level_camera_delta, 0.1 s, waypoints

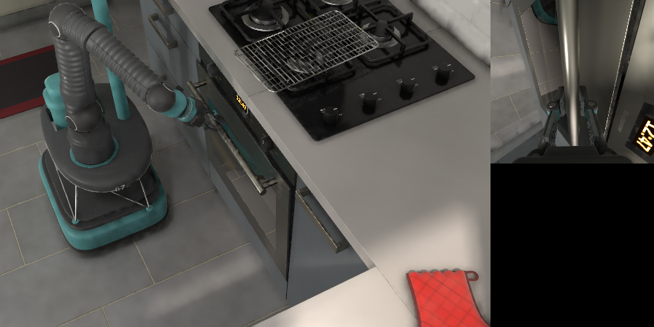R -96 1320 1300, 60 73 31, 65 -68 34, 21. Camera 2032, -1 76 65, 100 1 0

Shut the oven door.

R501499501500500500495
